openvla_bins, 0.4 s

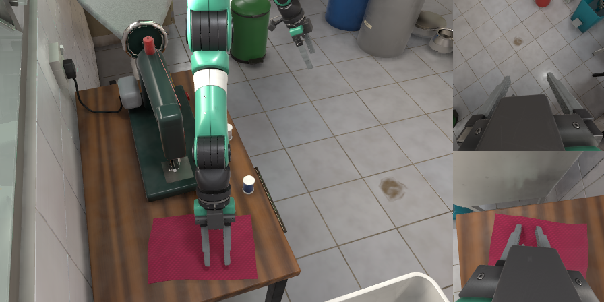R -20 231 822, 4 93 35, -100 6 -5, 31. L 286 -318 1305, 46 65 60, -23 74 -63, 80. Base. Camera 807, 0 -65 -76

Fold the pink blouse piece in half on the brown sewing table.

63 108 132 144 139 142 88 128 128 128 128 128 128 255 128 128 128
